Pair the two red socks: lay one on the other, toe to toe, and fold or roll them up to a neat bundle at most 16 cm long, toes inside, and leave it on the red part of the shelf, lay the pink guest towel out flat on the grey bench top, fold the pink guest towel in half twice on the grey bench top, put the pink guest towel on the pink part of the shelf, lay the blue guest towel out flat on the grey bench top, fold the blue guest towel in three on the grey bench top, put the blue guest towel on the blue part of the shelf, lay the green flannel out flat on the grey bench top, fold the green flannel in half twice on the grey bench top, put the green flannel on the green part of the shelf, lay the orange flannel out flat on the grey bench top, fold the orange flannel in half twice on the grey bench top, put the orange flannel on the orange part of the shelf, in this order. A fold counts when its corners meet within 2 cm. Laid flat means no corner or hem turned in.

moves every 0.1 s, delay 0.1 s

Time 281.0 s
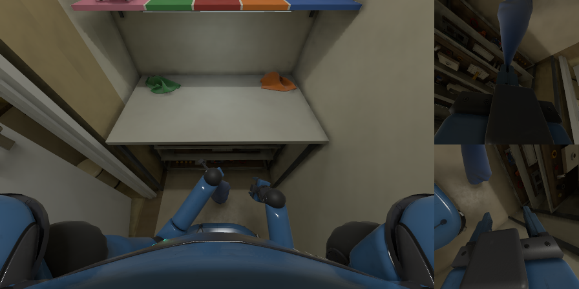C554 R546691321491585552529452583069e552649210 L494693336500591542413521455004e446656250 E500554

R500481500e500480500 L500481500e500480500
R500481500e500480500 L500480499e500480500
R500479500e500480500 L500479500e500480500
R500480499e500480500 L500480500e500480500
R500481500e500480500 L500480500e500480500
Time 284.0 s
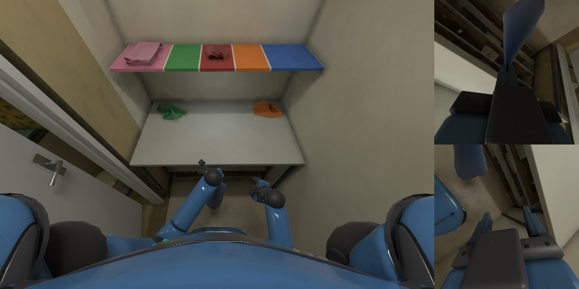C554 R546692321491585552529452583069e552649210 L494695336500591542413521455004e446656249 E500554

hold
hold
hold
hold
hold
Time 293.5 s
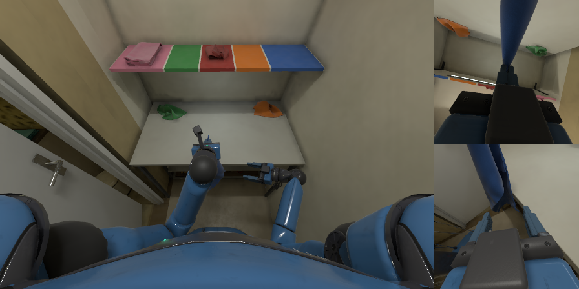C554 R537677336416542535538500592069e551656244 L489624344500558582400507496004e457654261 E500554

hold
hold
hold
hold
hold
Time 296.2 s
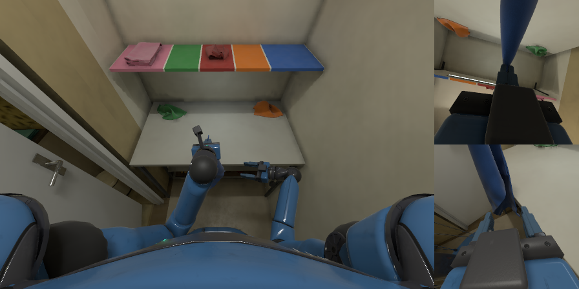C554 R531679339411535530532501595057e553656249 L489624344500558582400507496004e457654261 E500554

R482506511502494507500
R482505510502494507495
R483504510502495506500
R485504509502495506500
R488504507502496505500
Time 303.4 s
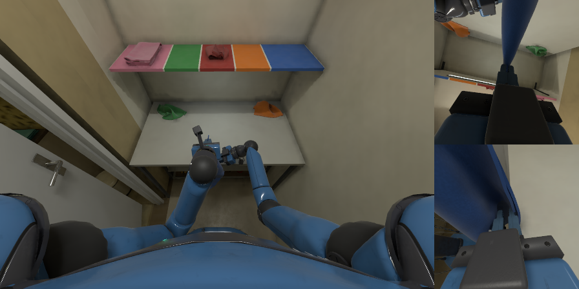C554 R491685354414550493492500600012e549650279 L489624344500558582400507496004e457654261 E500554

hold
hold
hold
hold
hold
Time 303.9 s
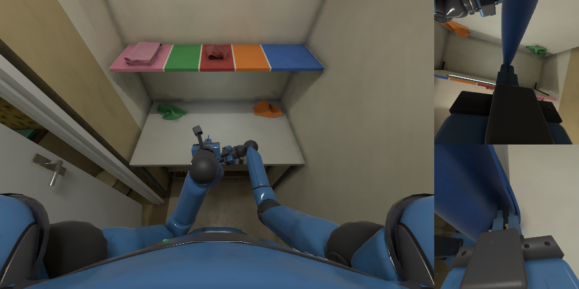C554 R491685354414550493492500600012e549650279 L489624344500558582400507496004e457654261 E500554

hold
hold
hold
hold
hold
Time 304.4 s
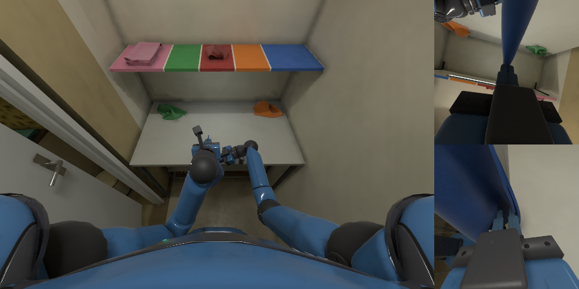C554 R491685354414550493492500600012e549650279 L489624344500558582400507496004e457654261 E500554

hold
hold
hold
hold
hold
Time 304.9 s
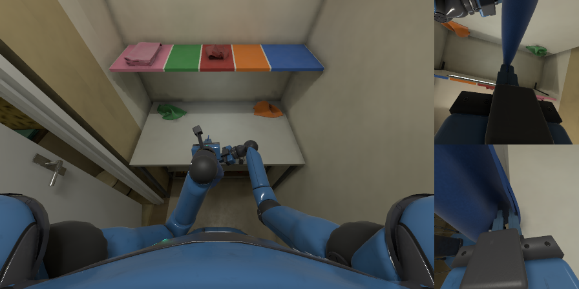C554 R491685354414550493492500600012e549650279 L489624344500558582400507496004e457654261 E500554

hold
R500500499500500500506
R499500498500500500515
R499500496
R499500496500500500525
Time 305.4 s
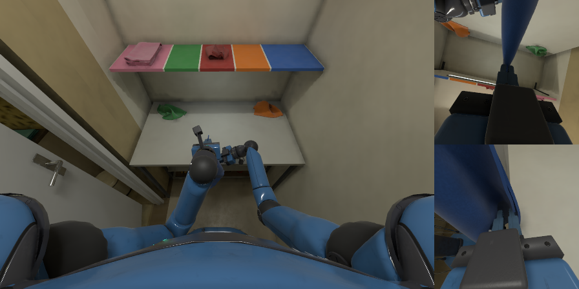C554 R491685354414550493492500600013e549651278 L489624344500558582400507496004e457654261 E500554

R499500496
R499500496500500500507
R499500496
hold
R500499499
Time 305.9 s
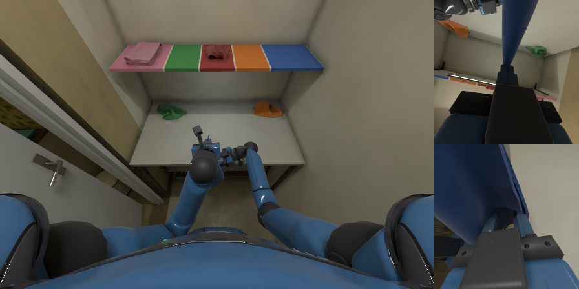C554 R490685352414550493492500600042e549651276 L489624344500558582400507496004e457654261 E500554

hold
hold
hold
hold
hold
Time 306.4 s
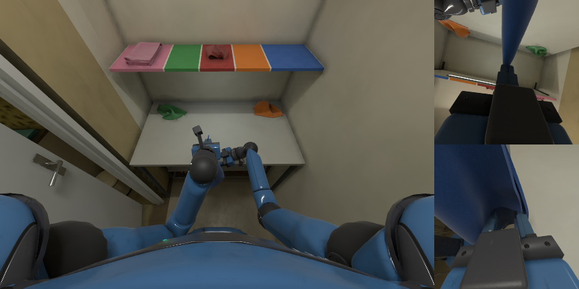C554 R491685351414550493492500600042e549651276 L489624344500558582400507496004e457654261 E500554

hold
hold
hold
hold
hold
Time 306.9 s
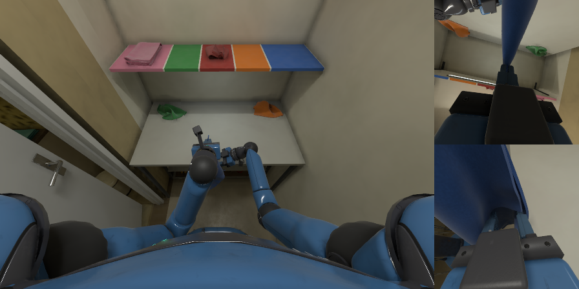C554 R491685351414550493492500600042e549651276 L489624344500558582400507496004e457654261 E500554

hold
hold
hold
hold
hold
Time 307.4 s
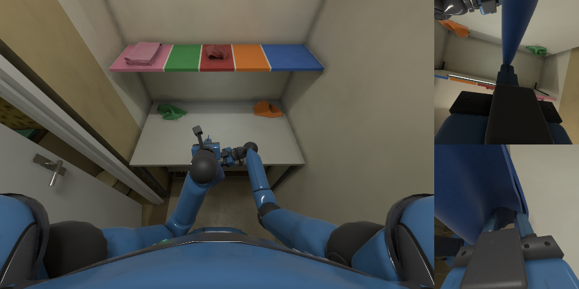C554 R491685352414550493492500600042e549651276 L489624344500558582400507496004e457654261 E500554

hold
hold
hold
R500500500500500500505
hold
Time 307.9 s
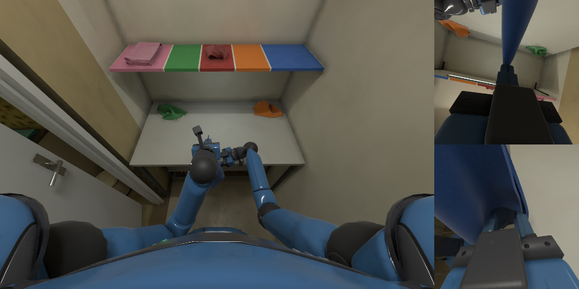C554 R491685351414550493492500600042e549651276 L489624344500558582400507496004e457654261 E500554

R499499499
hold
R500500499500500500509
hold
R500500499500500500510
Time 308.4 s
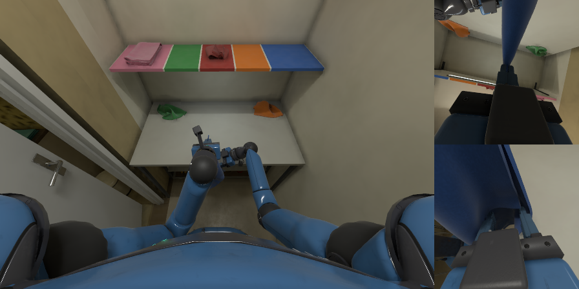C554 R490685351414550493492500600056e549651276 L489624344500558582400507496004e457654261 E500554

hold
R500500498500500500509
hold
R500499499500500500505
R500499499
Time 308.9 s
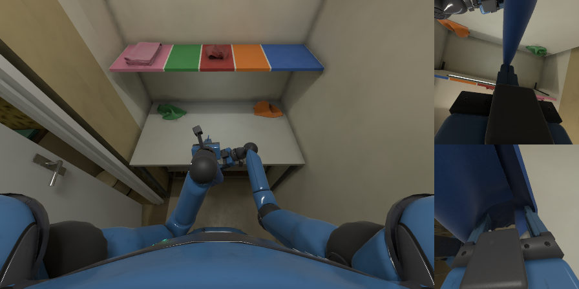C554 R490685351414550493492500600080e549652275 L489624344500558582400507496004e457654261 E500554

hold
hold
hold
hold
hold
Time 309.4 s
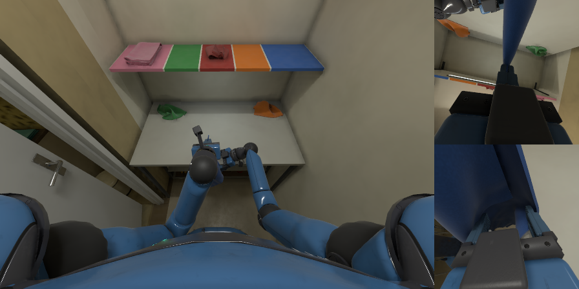C554 R490685350414550493492500600080e549652275 L489624344500558582400507496004e457654261 E500554

hold
hold
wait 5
R502499500
R505497500
R506494500
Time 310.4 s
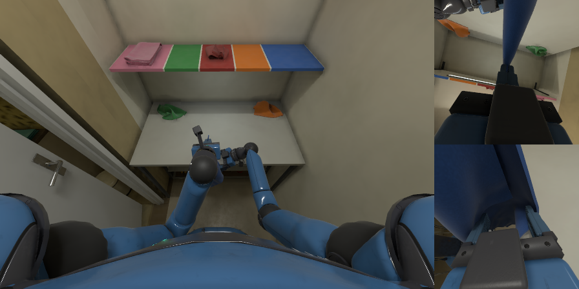C554 R491684351414550493492500600080e549652275 L489624344500558582400507496004e457654261 E500554

R506492500
R503490500500498502500
R500487500500496504500
R498486500500495505500
R497487500499495504497
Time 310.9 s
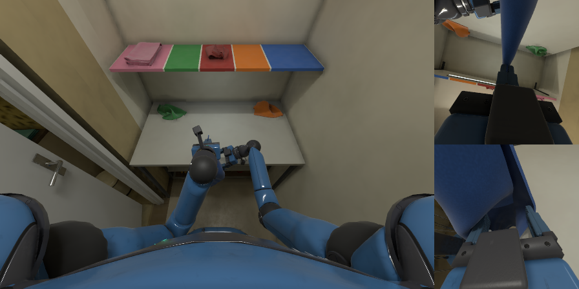C554 R493679350412546489487500599080e550651277 L489624344500558582400507496004e457654261 E500554

R496490500499495504500
R494495499499494504500
R490498499499493504500
R487500498499493503497
R487499497500493502500
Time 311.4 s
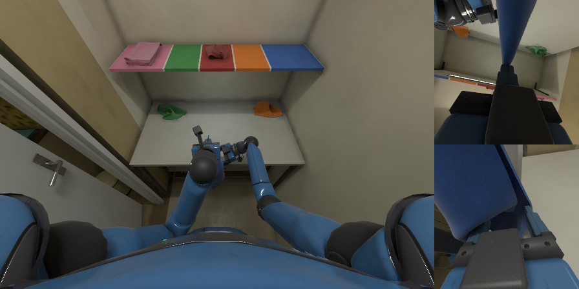C554 R488676350411539477476500597074e548648284 L489624344500558582400507496004e457654261 E500554

R490499497500494502490
R494499497500496501490
R497500497500498500490
R499500498500500500490
R500500498500500500497
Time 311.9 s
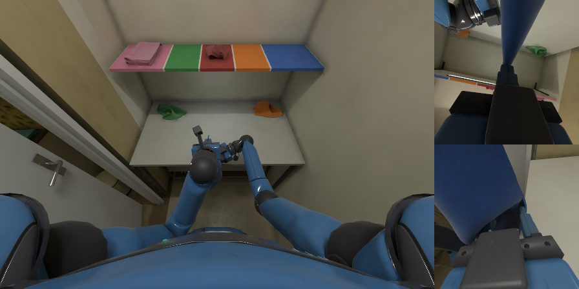C554 R485676349412538472470500595054e547647286 L489624344500558582400507496004e457654261 E500554

hold
hold
hold
R500500500500501500497
hold
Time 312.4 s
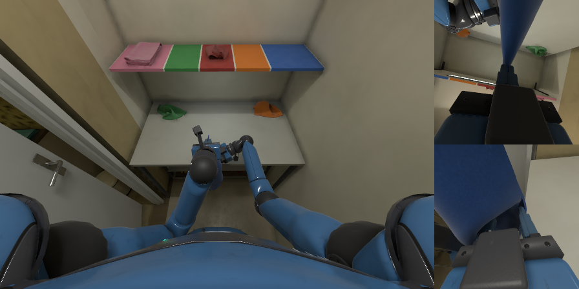C554 R485676348412538472470500595048e547647286 L489624344500558582400507496004e457654261 E500554

hold
hold
hold
hold
R500499500500499500505
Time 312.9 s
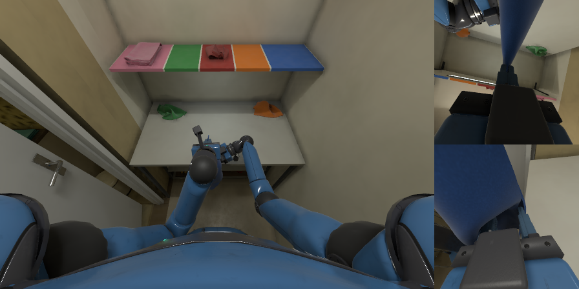C554 R485676349412538472470500595048e547647286 L489624344500558582400507496004e457654261 E500554

hold
hold
hold
R500500500500500500497
hold
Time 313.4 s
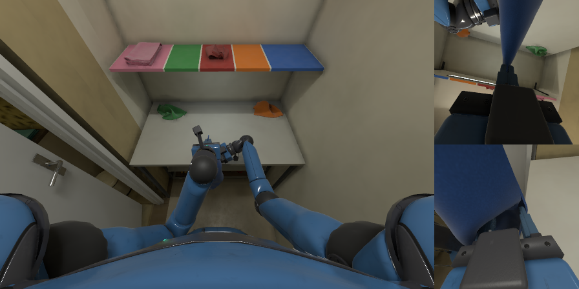C554 R485676349412538472469500595053e547647286 L489624344500558582400507496004e457654261 E500554

hold
hold
hold
hold
hold
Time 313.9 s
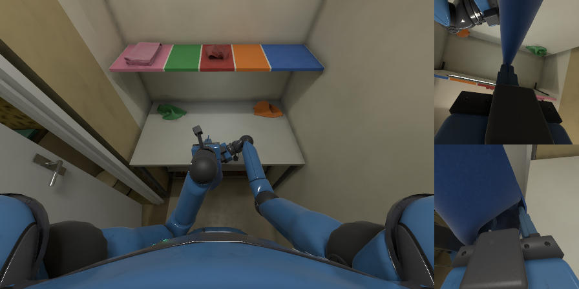C554 R485676349412538472469500595050e547647286 L489624344500558582400507496004e457654261 E500554

hold
hold
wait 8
R504500501500502500497
R509500503500504500500
R514499504500505500500
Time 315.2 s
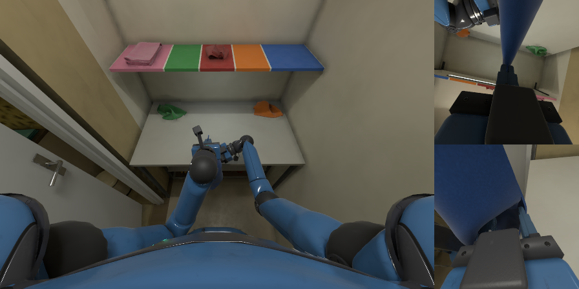C554 R486676349411538473471500596050e548648285 L489624344500558582400507496004e457654261 E500554

R517499505500506500496
R519499505500507500497
R520499504500508501494
R522497503500507501500
R524494503500505501495
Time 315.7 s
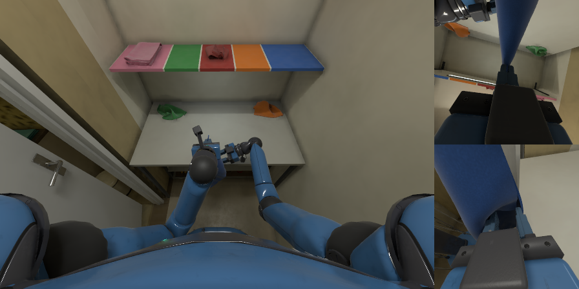C554 R496676351408537485484500599039e552650280 L489624344500558582400507496004e457654261 E500554

R524491503500504502500
R522490503500503502495
R517488503499503501500
R512485503499503502500
R507483501
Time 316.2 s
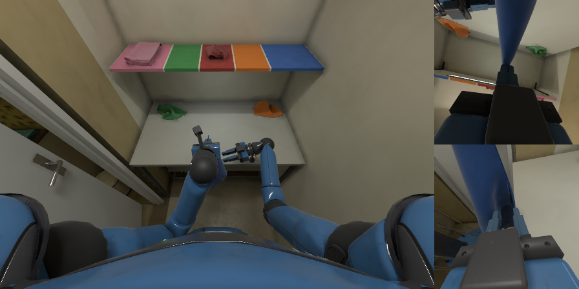C554 R508670353407535492491500600030e555650278 L489624344500558582400507496004e456654261 E500554

R503481501500500502500
R501479502500500502500
R501479502
R501483501500500501500
R501487501
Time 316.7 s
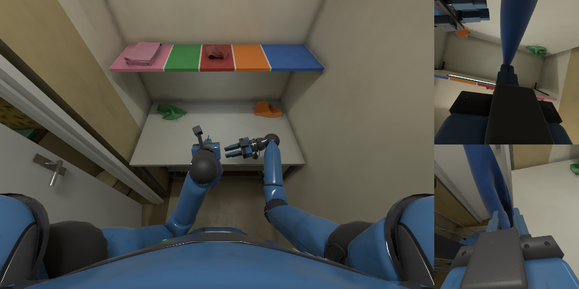C554 R509660354406532492492500600030e556650280 L489624344500558582400507496004e457654261 E500554

R501492501500500501500
hold
hold
hold
hold
